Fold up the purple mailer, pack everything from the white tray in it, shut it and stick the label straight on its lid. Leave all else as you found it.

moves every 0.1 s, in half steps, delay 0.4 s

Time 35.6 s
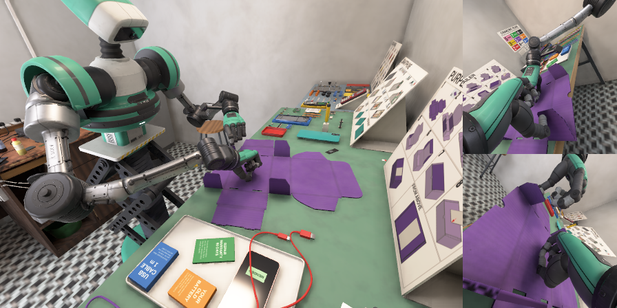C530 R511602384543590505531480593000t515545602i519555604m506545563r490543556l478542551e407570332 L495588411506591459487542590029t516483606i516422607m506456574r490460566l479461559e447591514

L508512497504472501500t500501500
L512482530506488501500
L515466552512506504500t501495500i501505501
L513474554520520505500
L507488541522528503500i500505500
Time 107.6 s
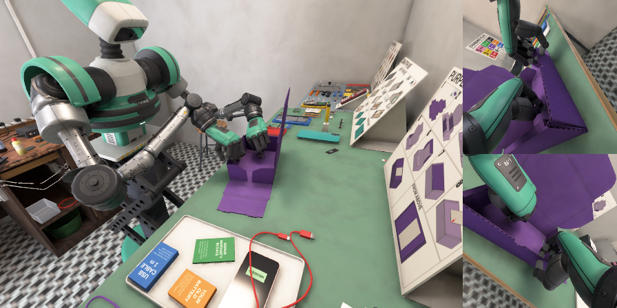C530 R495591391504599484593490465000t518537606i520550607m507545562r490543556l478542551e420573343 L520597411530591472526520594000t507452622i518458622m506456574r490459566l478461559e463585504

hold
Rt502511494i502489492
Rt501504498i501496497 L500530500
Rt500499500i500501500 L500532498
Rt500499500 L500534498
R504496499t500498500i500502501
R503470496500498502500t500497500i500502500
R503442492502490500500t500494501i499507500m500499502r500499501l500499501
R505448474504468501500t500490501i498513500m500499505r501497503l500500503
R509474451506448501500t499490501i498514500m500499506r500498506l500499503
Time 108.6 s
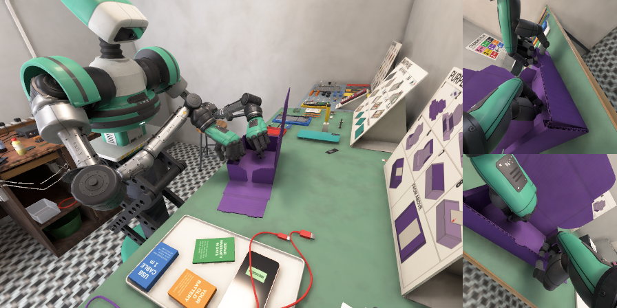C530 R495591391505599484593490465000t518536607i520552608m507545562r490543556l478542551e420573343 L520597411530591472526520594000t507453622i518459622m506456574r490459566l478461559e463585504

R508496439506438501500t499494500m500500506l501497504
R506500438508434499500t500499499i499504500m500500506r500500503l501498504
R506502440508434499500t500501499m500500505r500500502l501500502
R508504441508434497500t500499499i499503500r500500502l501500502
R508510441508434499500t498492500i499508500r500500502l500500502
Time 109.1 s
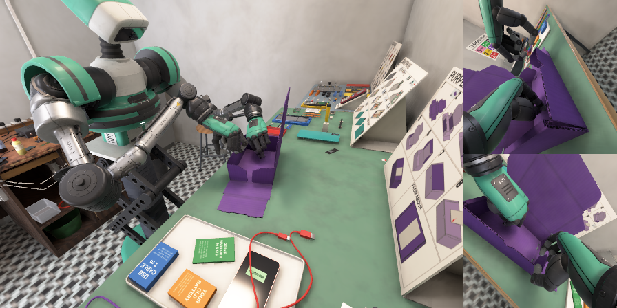C530 R495582387507599487598491484014t517525608i518565608m507544567r490540559l478541554e417570337 L520597411530591472526521594000t507453622i518459622m506456574r490459566l478461559e463585504

R510516439508434499500i499508499r500500502
R512522437508436501500t499495500r500500502l500500502
R517528436508436501500
R517532436508436503500i500501500
R517536436506434503500
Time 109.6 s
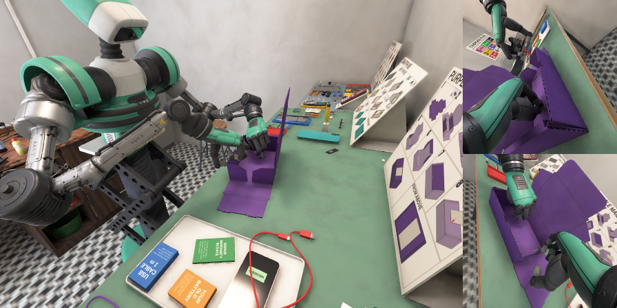C530 R496582373512599498592490539022t517521607i517572608m507544574r490540564l479539558e400562324 L520597411530591472526521594000t507453622i518459622m506456574r490459566l478461559e463585504

R515540433506434503500
R514540437504438503500
R510528459502460502500
R506512483500482500500
hold
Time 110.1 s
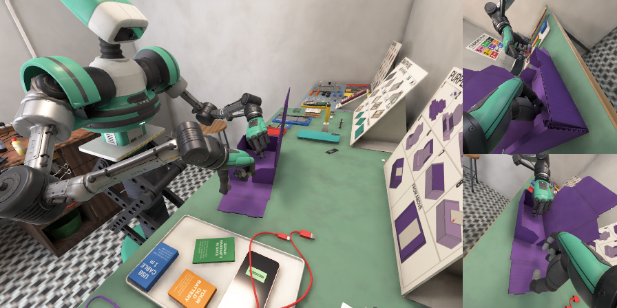C530 R499589358509599509558487581029t516517607i516578607m507544574r490540566l479539560e403561324 L520597411530591472526520594000t507453622i518459622m506456574r490459566l478461559e463585504

hold
hold
R504504499
hold
R504506497
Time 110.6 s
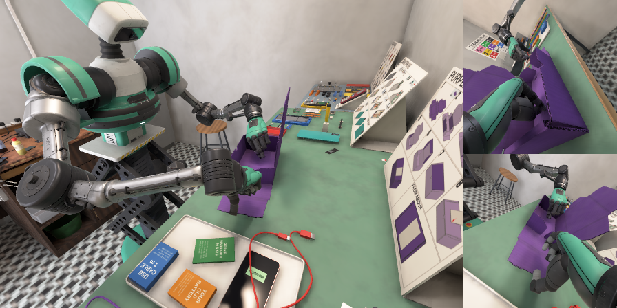C530 R500594350505599514531485594029t516517607i516578607m507544574r490540566l479539560e413560328 L520597411530591472526520594000t507453622i518459622m506456574r490459566l478461559e463585504

R504506497
R504506499
hold
hold
hold
hold
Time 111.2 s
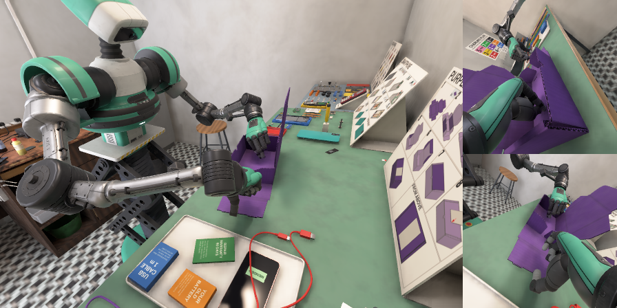C530 R500594349505599514531486594029t516517607i516578607m507544574r490540566l479539560e413560328 L520597411530591472526520594000t507453622i518459622m506456574r490459566l478461559e463585504

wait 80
R504522499
R504538499
R504544499
R506532501
R509520507
R510508513
R510506517t500499500
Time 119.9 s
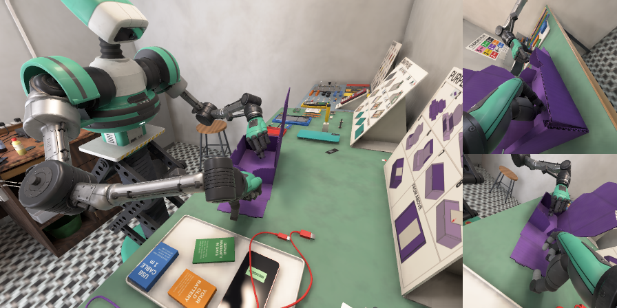C530 R500599349505599514531486594029t516517607i516578607m507544574r490540566l479539560e413561329 L520597411530591472526520594000t507453622i518459622m506456574r490459566l478461559e463585504

R510506515
R508506513
R507504511
R505494511t500503499
R504480515504500501500
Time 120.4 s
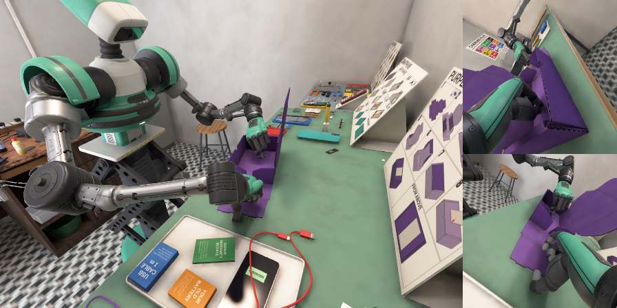C530 R501601351505599513532486594031t516515607i516578607m507544574r490540566l479539560e413563330 L520597410530591472526520594000t507453622i518459622m506456574r490459566l478461559e463585504

R506460519510500497500
R506450527519500494500t501505498e497494496
R507450537525498493500t501506497
R507458539527498494500t501507497
R503480521510498499500t502507497
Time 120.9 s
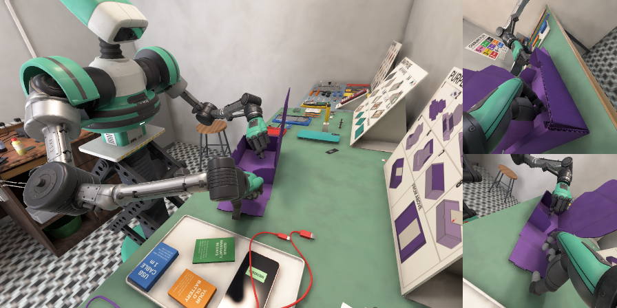C530 R501598352505599514532485594034t515513608i516578607m507544574r490540566l479539560e413562330 L520597410530591472526520594000t507454622i519460622m506456574r490459566l478461559e463585504

R497506492491500505500
R495526465479500509500
R492534453477500509500t501498501
R497528465485500506500t500496501
R500512484
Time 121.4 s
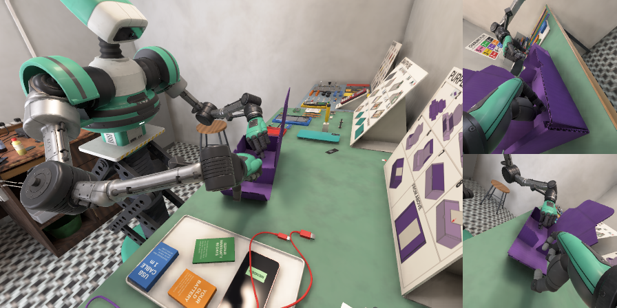C530 R502588357509596526530473591027t515519606i516578607m507544574r490540566l479539560e413561329 L520597411530591472526520594000t507453622i518459622m506456574r490459566l478461559e463585504

Rt499498501
hold
hold
hold
hold
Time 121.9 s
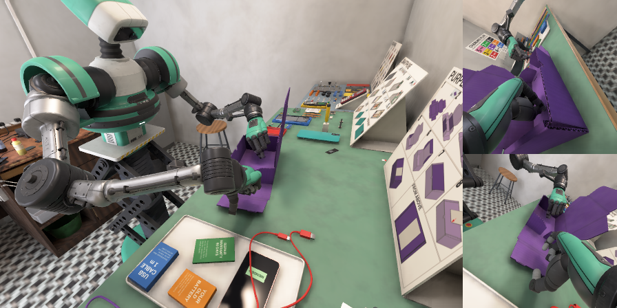C530 R500593349504599514532486594029t517517607i516578607m507544574r490540566l479539560e413560328 L520597411530591472526520594000t507453622i518459622m506456574r490459566l478461559e463585504

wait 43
R509534505
R516558516498500500500
R518550533496498499500
R516516545494498497500
R517496557494498497500
R517492557492498499500
R519484555492498501500
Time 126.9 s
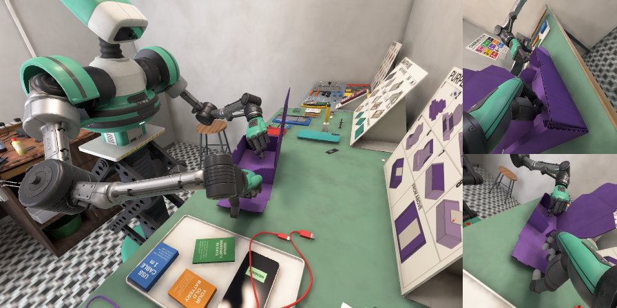C530 R501598351504599513532486594030t516516607i516578607m507544574r490540566l479539560e413561329 L520597411530591472526520594000t507453622i518459622m506456574r490459566l478461559e463585504

R520484559494500503500t500502499e523492509
R519480551496500501500t500501499
R518474547
R513470542504500501500t499503499
R512462544508500499500t499506497
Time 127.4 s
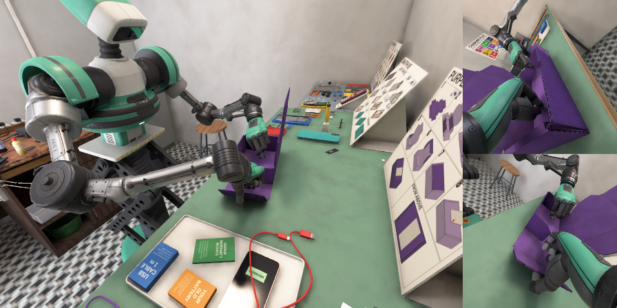C530 R504598362506600507530491595031t516515607i516578607m507544574r490540566l479539560e416563331 L520597410531591472526520595000t507454622i519460622m506456574r490459566l478461559e463585504

R511456550515498496500t499509496 Li498489504
R510452550521496493500t499511495
R494458513521496491500t499512494
R479464461515496490500t501511495
R471462415511498491500
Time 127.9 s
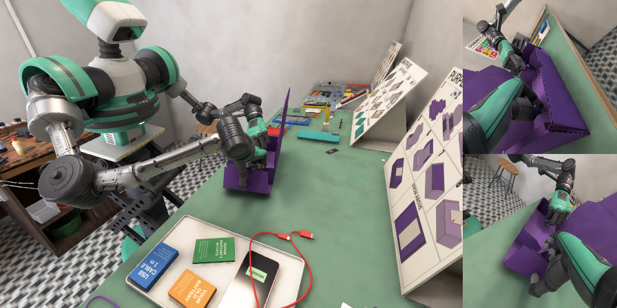C530 R506590370506600506531493595037t516509610i516578607m507544574r490541566l479539560e420560333 L520597410530591473526520595000t507454623i519461621m506456574r490459566l478461559e463585504

R469462401507498493500
R469478399t500498500
R469490399t500494502e467478471
R472498395
R477502400t500496502
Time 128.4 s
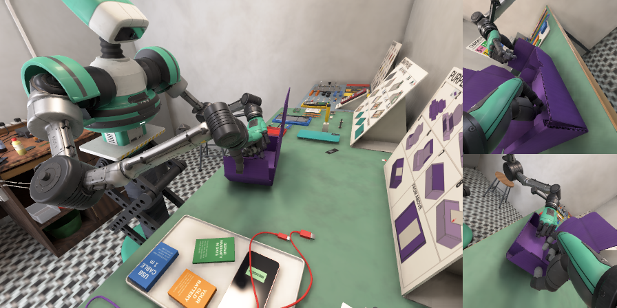C530 R504578368513597518527479594024t516522604i516578607m507544574r490540566l479539560e416560330 L520597411530591472526521594000t507453622i518458622m506456574r490459566l478461559e463585504

R486504436t500498501
R497502473
R504502497500500502500
hold
hold
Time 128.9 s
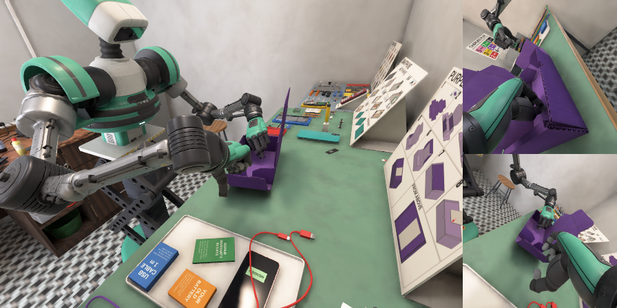C530 R495574343515597520526477594029t516517607i516578607m507544574r490540566l479539560e408555323 L520597411530591472526521594000t507454622i518459622m506456574r490459566l478461559e463585504

hold
hold
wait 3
Rt501499501i500501503
Rt502495509i499507511
Rt502485515i498518516
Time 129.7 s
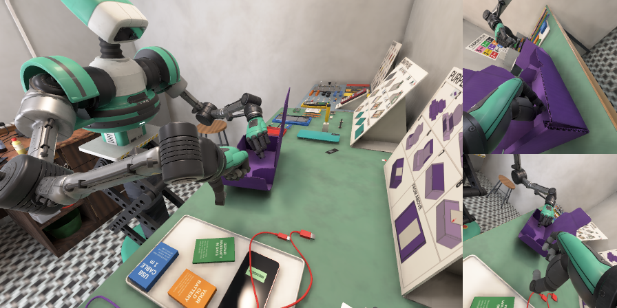C530 R495574339515597520526477594030t516516607i516578607m507544574r490540566l479539560e408555323 L520597410530591472526520594000t507454622i518459622m506456574r490459566l478461559e463585504

Rt497477514i499523512
Rt498479506i501517504
Rt499489500
Rt500495499
hold
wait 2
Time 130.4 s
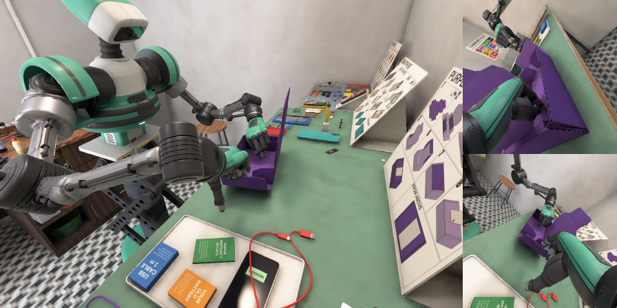C530 R495574339515597520526477594066t515493624i515604624m507544574r490540566l479539560e408555323 L520597410530591472526520594000t507454622i518459622m506456574r490459566l478461559e463585504

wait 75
R504504501t500501500i500498500
R502506500502500500500t500507501i500493501
R502508500504500501500t500512501i500489500
R504508501504500499500t500515501i500493499
R506510501t500513500i500495498
R504516503502500500500t500512500i500493499
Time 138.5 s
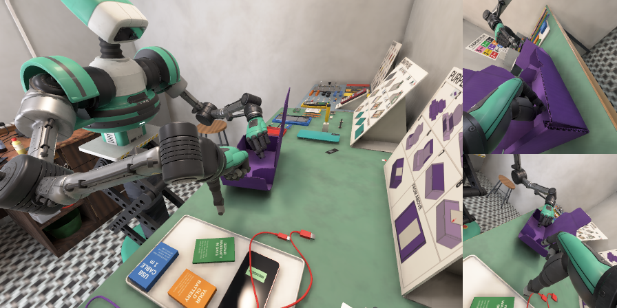C530 R495574340515597520526477594070t515488623i515602625m507544574r490540566l479539560e408555323 L520597410530591472526520594000t507454622i518459622m506456574r490459566l478461559e463585504

R503546506502500500500t500505500i500495500
R506572519504500499500t500505500i500494500
R518570547512498498500i500496500l500500499
R529544570521498495500t501514499i501485499m500500498r500500498l500500498
R532512575527498492500t500502500i500498500m500500501r500500501l501500500
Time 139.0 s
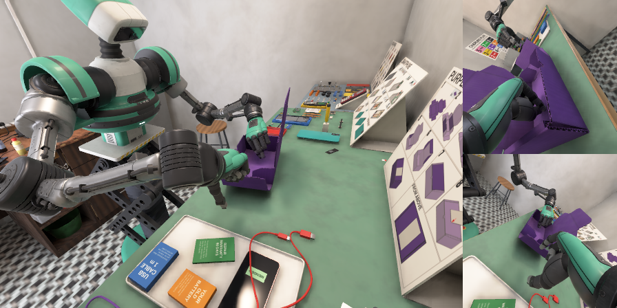C530 R494576340515596522526475593043t515508624i515587625m507544574r490540566l479539560e407556323 L520597410530591472526520594000t507454622i518459622m506456574r490459566l478461559e463585504

R527490566529498492500t500510499i500491499m500500499r500500499l501500499e510524519
R524478564530498490500t500495500i499507500m500500501r500500501l500500501e512520518
R525478568529498492500t500495500i499508500e513522522
R525488570525498493500i499511501
R523500568521498495500t500499500i499506501
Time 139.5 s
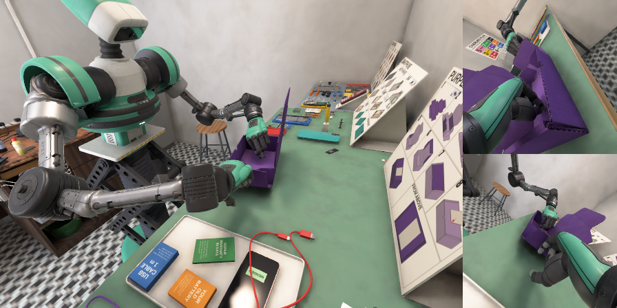C530 R498588353518592534524462590026t516519624i516574625m507544573r490540565l479539559e407564328 L520597410530591472526520594000t507454622i518459622m506456574r490459566l478461559e463585504

R520508559515498496500
R515512550508498497500t500503500i500499500
R513514536492500503500t500504500i501497500
R511516526475504507500t500512499i501488499m500500498r500500498l501500498
R510512517466504512500t501522496i502477496m500500497r500500497l501500497
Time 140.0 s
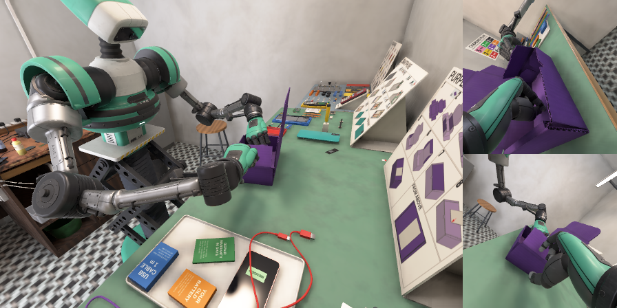C530 R503583370523581554519442579034t515514624i515582625m507544574r490540566l478539560e411570334 L520597410530591472526520594000t507454622i518459622m506456574r490459566l478461559e463585504

R508514513462504511500t501520496i502479496m500500497r500500497
R509514507462504513500t500494501i500502501m500500502r500500502l500500502
R507516509462504511500t500495501i500504501
R507518507464504513500t500500501i500500501m500500501r500501501l500500501
R508516503462502511500t500505499i500493499m500500498r500501498l500501498e523470493
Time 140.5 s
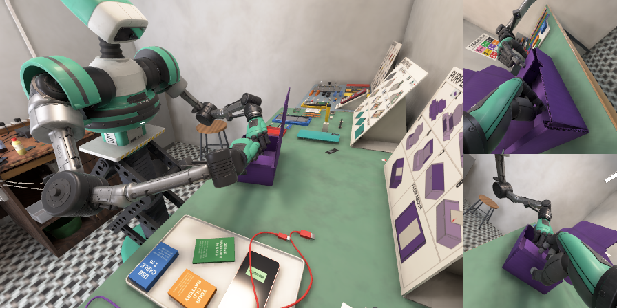C530 R506585379522586546521450584018t515526623i515572625m507544572r490540564l479539558e413570335 L520597411530591472526520594000t507454622i518459622m506456574r490459566l478461559e463585504

R506512499462502511500t500506499m500500497r500500497
R504512499462504511500t500506499i500494499r500500498
R504512499464504511500i500496500
R503512496466504512500
R503510492481502510500t500503500i500496500l500500499
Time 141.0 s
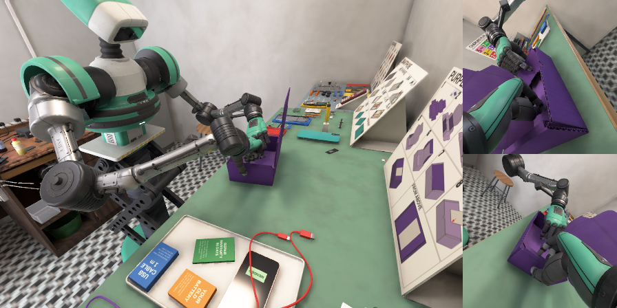C530 R506589380513598515527482595016t515525624i516568625m507544572r490541565l479539559e418564333 L520597411530591472526520594000t507454622i518459622m506456574r490459566l478461559e463585504

R503510490499500508500t500502500i501496499
R504510488509500507500
R504512488511500508500
R504512488511500506500
R504512488511500506500
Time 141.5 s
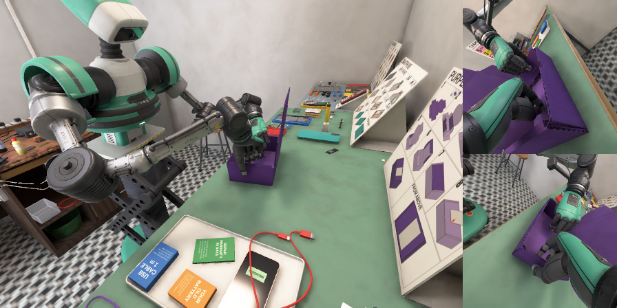C530 R506590379505599487530511595009t515531623i515566625m507544570r490541563l478540557e424558334 L520597411530591472526521594000t507454622i518459622m506456574r490459566l478461559e463585504

R504510488507500505500
hold
hold
hold
hold
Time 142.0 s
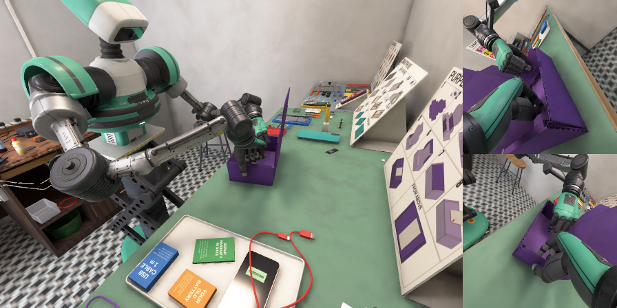C530 R506590379501600495529504596009t515531623i516566625m507544570r490541563l478540557e424559335 L520597411530591472526521594000t507454622i518458622m506456574r490459566l478461559e463585504

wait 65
R502512488506500501500
R502512488508500499500
R504512488510502499500
R503512490510502499500
R503512490512500500500
R504512488510500499500t500504499i500493499
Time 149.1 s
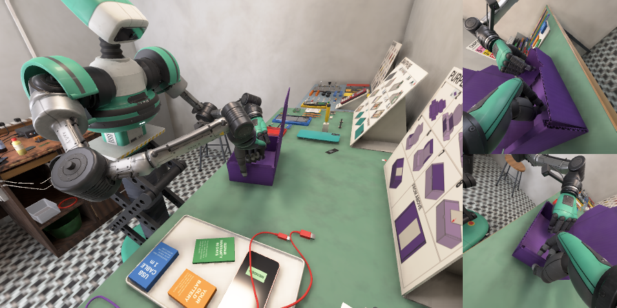C530 R506590379500600498528502596009t515531623i516566625m507545570r490541563l478540557e424559335 L520597411530591472526521594000t507454622i518458622m506456574r490459566l478461559e463585504

R504512488508500499500t501506499i501492499r500500499
Rt501507498i501491498m500499500
Rt501509498i502490498l501500499
R503512490t501511497i502489497m500498499r500501499
Rt501512497i502488497
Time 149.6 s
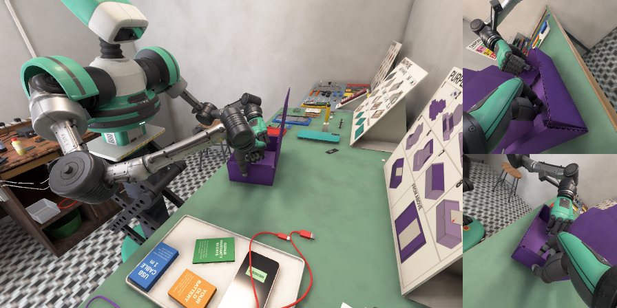C530 R506590379502600505528494596010t515531623i515565625m507545570r490541563l478540557e423560335 L520597411530591472526521594000t507454622i518458622m506456574r490459566l478461559e463585504

Rt501513496i501487496
Rt501514496i501486496m500499499r500500499l500500499
Rt501516495i502485495
Ri503484495m500499499
Rt502518494i503483494r500501499
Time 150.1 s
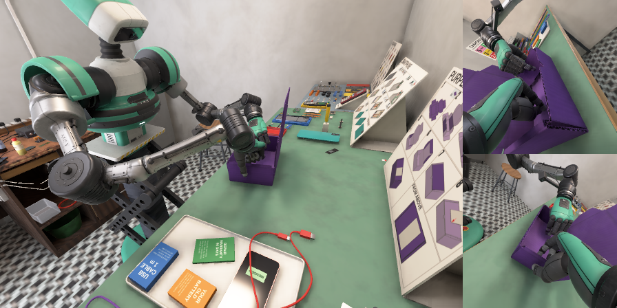C530 R506590379503600506528493596008t516532623i516564625m507545570r490541561l479540556e422561335 L520597411530591472526521594000t507454622i518458622m506456574r490459566l478461559e463585504

hold
Rt502519493i503481493l500501499
Rt502520493i503480493m500499499r499500499
Rt502521492i503479492
Rt502522492r500500499l500500499
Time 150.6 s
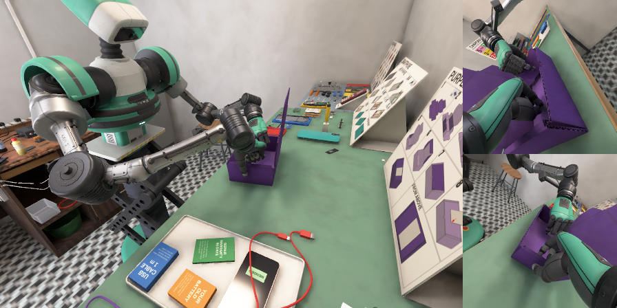C530 R506590379503600506528494596008t515532623i516563625m507546569r490542560l479540555e422561335 L520597411530591472526521594000t507454622i518458622m506456574r490459566l478461559e463585504

Rt502523491i504478491
Rt502524491i504477491m500499499r500500499
Rt502525490i504476490
Rt503526489i505476489r500501499l500501499
R503510490t503527489i505475489m500499499
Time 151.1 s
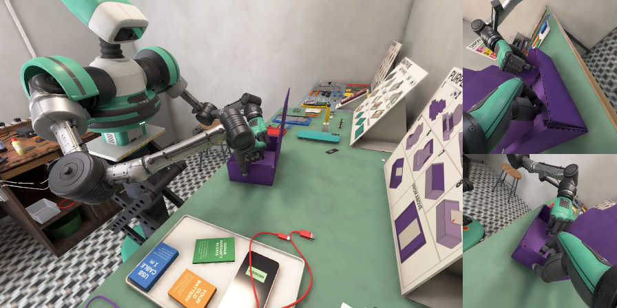C530 R506590379502600506528494596007t515533623i515562625m506547569r490542559l478541553e422561335 L520597411530591472526521594000t507454622i518458622m506456574r490459566l478461559e463585504

Rt503527488i505474488r500501499
Rt503528488i505474488
Rt503529487i505474487l501500499
hold
Rt503529486i505473486m500499499r500500499
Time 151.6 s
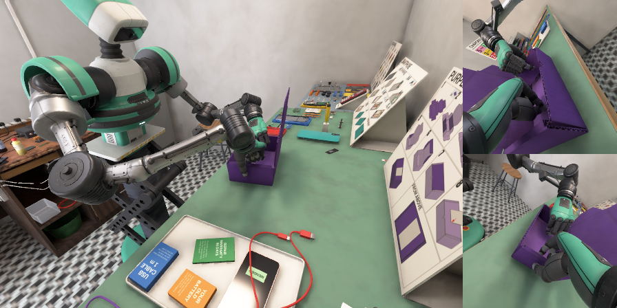C530 R506590379502600506528494596006t516534623i516560624m506549568r490543558l478542552e422561335 L520597411530591472526521594000t507454622i518459622m506456574r490459566l478461559e463585504

hold
hold
hold
hold
hold
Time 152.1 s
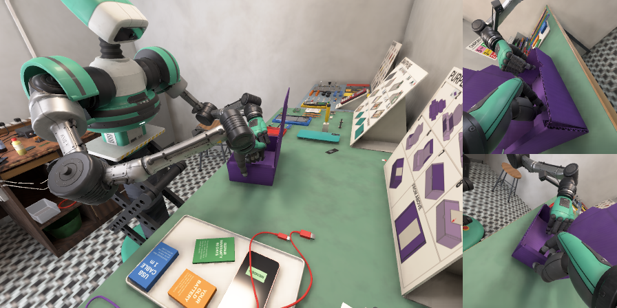C530 R506591378502600506528494596004t516535622i516559624m506549567r490543557l479542551e422561334 L520597411530591472526521594000t507454622i518459622m506456574r490459566l478461559e463585504

Rt503527488
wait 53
R503516494496502503500t502523490i505476489m500498499r499501499
R503524494489502505500t501517494i503482493l500500499
R503532494487500506500t501513496i503486495
R503540494487500506500t500509497i502489496
R503546496481500510500t501508498i502491497m500498500
R503548496476502511500t500507498i500494498m500498500
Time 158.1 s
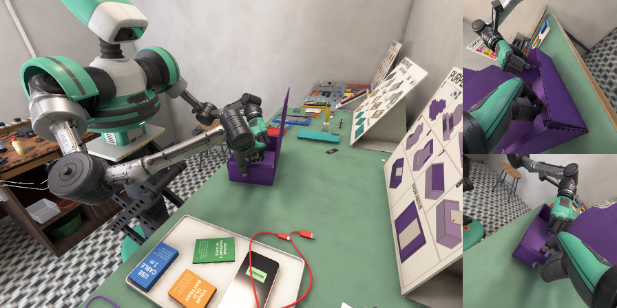C530 R506591378502600505529495596004t516536622i516559624m506549566r490543556l479542551e422561334 L520597411530591472526521594000t507454622i518459622m506456574r490459566l478461559e463585504

R501546494483500510500t500507498i500497499m500498500
Rt501507498i500499500
Rt501507498i500501500
Rt501507499
Rt500506499
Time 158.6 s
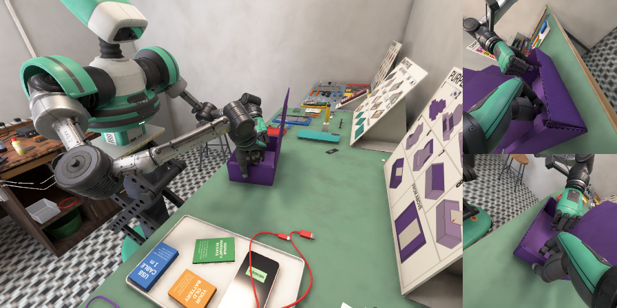C530 R506593379498599488529512595003t516533623i517555623m506546560r489544556l478542550e426558336 L520597411531591472526521594000t507453622i518458622m506456574r490459566l478461559e463585504

Ri500500501
hold
hold
Rt500508498i500497499
hold
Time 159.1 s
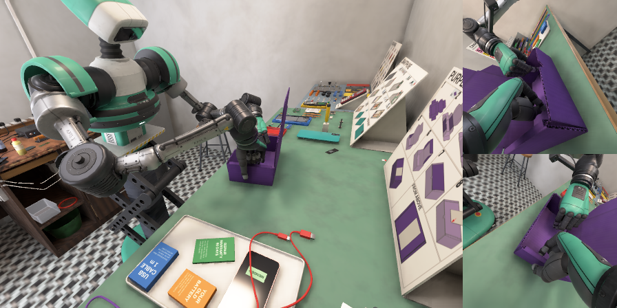C530 R506594379497599484528516595004t515532624i517556623m506545558r489544556l478542550e427558337 L520597411530591472526521594000t507453622i518458622m506456574r490459566l478461559e463585504

hold
hold
hold
hold
hold
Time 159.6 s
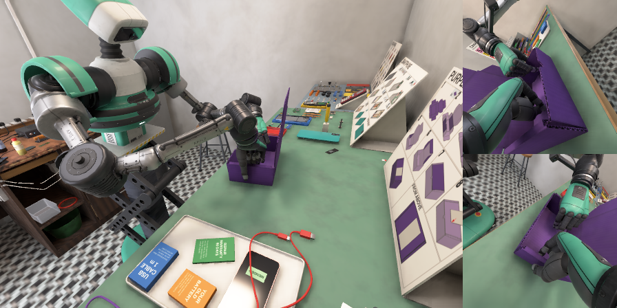C530 R506594379497599484528516595004t515532624i516557623m506545558r489544556l478542550e427558337 L520597411530591472526521594000t507453622i518458622m506456574r490459566l478461559e463585504

R500530488504502503500
hold
hold
hold
hold
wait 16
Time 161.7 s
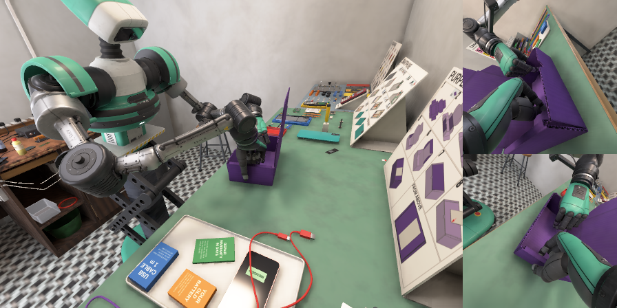C530 R506594379497599484529516594004t515532624i516557623m506545558r489544556l478542550e427558337 L520597411530591472526521594000t507453622i518458622m506456574r490459566l478461559e463585504

hold
hold
hold
hold
hold
hold
hold
hold
hold
hold
hold
R498530488
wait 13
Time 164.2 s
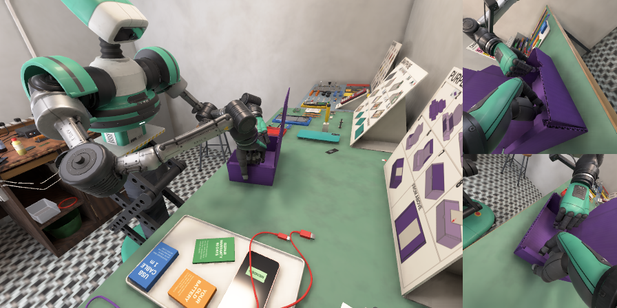C530 R506594379497599484529517594004t515532624i516557623m506545558r489544556l478542550e427558337 L520597411530591472526521594000t507453622i518458622m506456574r490459566l478461559e463585504

hold
R500524488t502516495i502490496m500500506r500499501l500500501
R500518486t503527490i504480491m500500507l500500502
Rt504533485i505475487m500500506l500500501
R500520488i504479489m500500505
R500520488t504533484i505478488m500500504r500501499
Rt504533485l501500499
hold
R500522488
R500528488
R500534488
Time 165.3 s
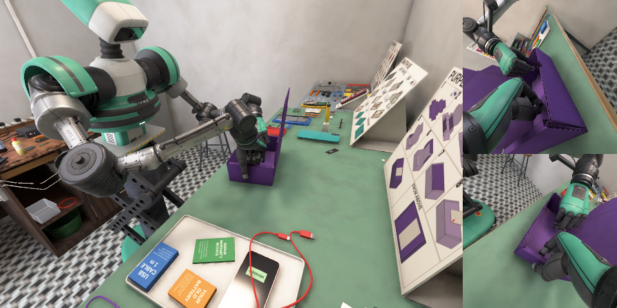C530 R506593379497599483528517594000t516534624i517552622m507545559r490543556l478542551e427558337 L520597411530591472526521594000t507453622i518458622m506456574r490459566l478461559e463585504

R500536488
hold
hold
hold
hold
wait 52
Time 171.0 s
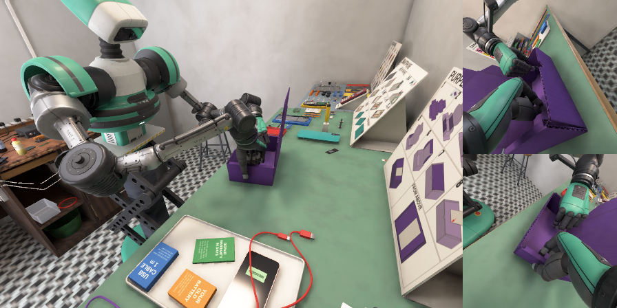C530 R506594379497599483529517594000t516533624i517551622m507545559r490543556l478541551e427558337 L520597411531591472526521594000t507453622i518458622m506456574r490459566l478461559e463585504

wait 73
R501540490495500507500t503531486i504481490m500500504
R501544490489500509500t503528488i503484492
R503544490491500509500t503525490i503486493
R501542490t502523491i502487494
Rt502523491i502489495
Rt502522492i502491497
hold
Rt501521493i501491497
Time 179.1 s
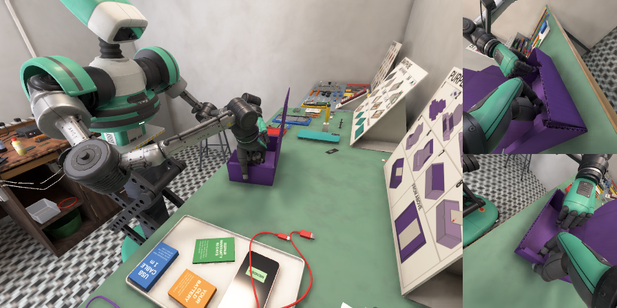C530 R506595379495597476528524593000t516533624i517550621m507546560r490543556l478541551e429557338 L520597411531591472526521594000t507453622i518458622m506456574r490459566l478461559e463585504

hold
Ri501491497
hold
hold
hold
hold
hold
hold
hold
hold
hold
hold
hold
Rt502520493
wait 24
R501524490504502503500
R501518490506502501500t501516495i501495498
R501514492508502501500t501513496i501498499
R503510492508502501500t500512497i500499500
R503510492t501510497i500500501
